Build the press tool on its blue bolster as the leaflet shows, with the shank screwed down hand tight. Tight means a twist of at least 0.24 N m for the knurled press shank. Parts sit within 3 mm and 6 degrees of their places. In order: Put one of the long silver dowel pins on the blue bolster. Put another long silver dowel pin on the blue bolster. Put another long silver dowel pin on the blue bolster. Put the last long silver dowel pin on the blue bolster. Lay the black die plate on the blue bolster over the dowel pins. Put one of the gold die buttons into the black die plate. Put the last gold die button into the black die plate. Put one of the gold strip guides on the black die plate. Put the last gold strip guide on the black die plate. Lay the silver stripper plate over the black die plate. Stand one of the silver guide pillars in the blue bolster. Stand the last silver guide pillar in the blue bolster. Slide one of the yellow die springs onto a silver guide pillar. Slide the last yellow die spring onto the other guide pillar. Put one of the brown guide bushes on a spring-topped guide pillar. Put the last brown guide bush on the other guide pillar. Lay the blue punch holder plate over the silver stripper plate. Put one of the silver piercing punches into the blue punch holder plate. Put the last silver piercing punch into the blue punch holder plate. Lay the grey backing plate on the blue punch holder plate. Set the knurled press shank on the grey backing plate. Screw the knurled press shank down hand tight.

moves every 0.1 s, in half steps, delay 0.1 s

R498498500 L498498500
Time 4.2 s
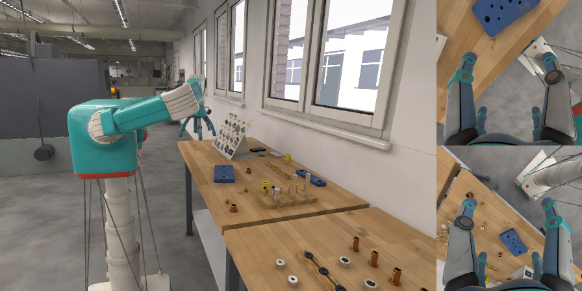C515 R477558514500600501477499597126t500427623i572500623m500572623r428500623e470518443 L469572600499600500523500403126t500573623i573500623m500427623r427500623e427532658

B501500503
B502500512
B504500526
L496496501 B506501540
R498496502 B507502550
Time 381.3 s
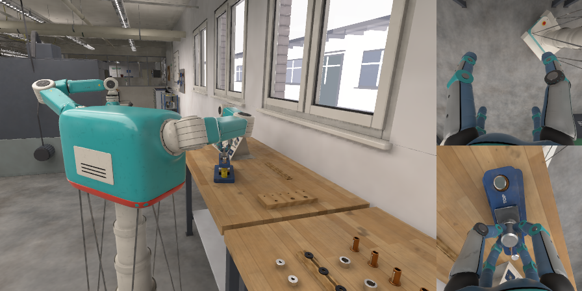C515 R508594580497600498444500583018t500484622i517500623m500515623r485500622e525547510 L361563586500600500587500451126t500573623i573500623m500427623r427500623e295518556

Rt500532474i458502460m499456453r540502462
Rt500518489i474501484m499472481r525501484
Rt500500501i499500500m500499500r501500500
Rt500499500i501500500m500501500r499500500
Rt500498500i502500500m500502500r498500500
Rt500497499i503500499m500502499r498500499
Rt500493500i506500500m500508499r493500500
Ri506500500m500509499r491500500
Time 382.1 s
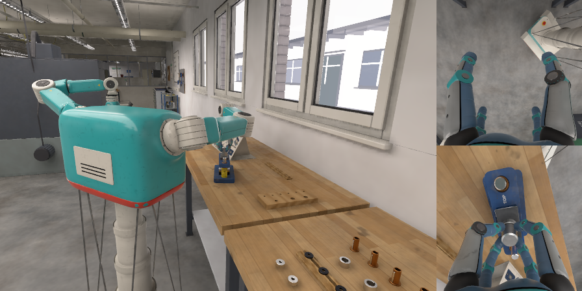C515 R508594580497600498444500583031t500477623i522500623m500521623r479500623e525547510 L360563585500600500587500451126t500573623i573500623m500427623r427500623e295518556

Rm500507499r493500500
Rm500503500
Rr499500500
R500498498500478500500
R500496498502438502500
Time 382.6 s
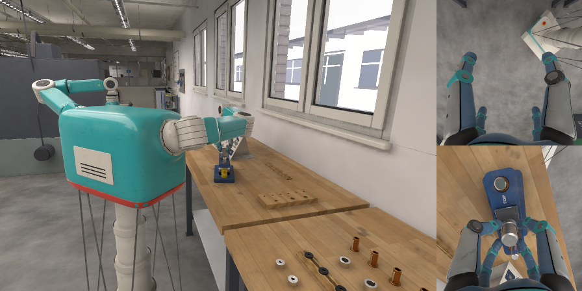C515 R508594580497600498434500575038t500475623i525500623m500526623r474500623e525547510 L360563585500600500587500451126t500573623i573500623m500427623r427500623e295518556

R498496500502410502500
R498498500504400503500
R498498498504400503500
R500496498502400502500
R500496500502400502500
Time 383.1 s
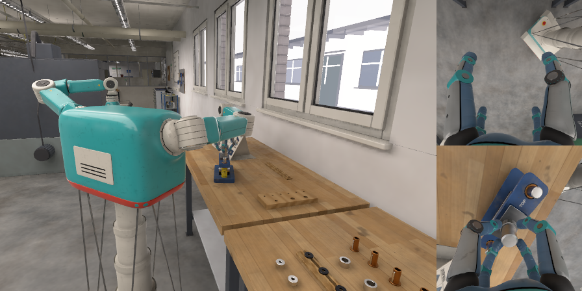C515 R508594580498600498400497492038t500475623i525500623m500526623r474500623e525546510 L361563585500600500587500451126t500573623i573500623m500427623r427500623e295518556

R498498500503398505500
R498498498503400505500
R500498498502400502500
R500496498502400502500
R498496498504400503500
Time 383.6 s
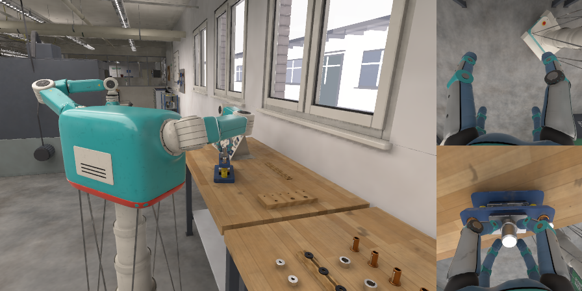C515 R508594580497600497441496419038t500475623i525500623m500526623r474500623e525545510 L360563585500600500587500451126t500573623i573500623m500427623r427500623e295518556

R498496498504400503500
R500498498502400502500
R500498500501400504500
R498496500503402505500
R498496498504398503500
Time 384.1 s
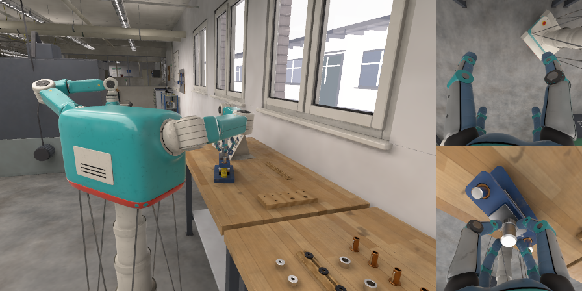C515 R508594580497600498531499405038t500475623i525500623m500526623r474500623e525544510 L360563585500600500587500451126t500573623i573500623m500427623r427500623e295518556

R500496498504400503500
R500498498502400502500
R500498498502400502500
R498496500502424502500
R500496500502462502500
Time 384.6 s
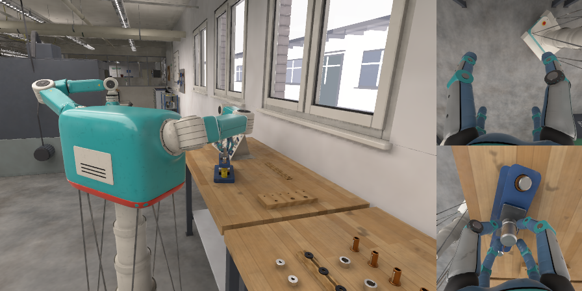C515 R508594580498600498593501463038t500475623i525500623m500526623r474500623e525544510 L360563585500600500587500451126t500573623i573500623m500427623r427500623e295518556

hold
hold
Rt500504500i495500500m500495500r504500500
hold
Rt500504500i495500500r504500500
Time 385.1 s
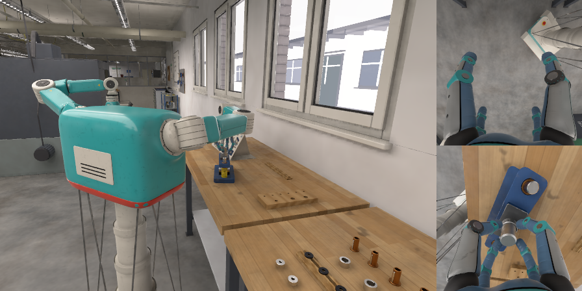C515 R508594580497600498594502467032t500478623i523500623m500523623r477500623e525544510 L360563585500600500587500451126t500573623i573500623m500427623r427500623e295518556

Rt500504500i495500500m500495500r504500500
Rt500504500i495500500m500495500r504500500
Rt500504500i495500500m500495500r504500500
Rt500499500i495500500m500495500r504500500
Rt500499500i499500500m500495500r504500500
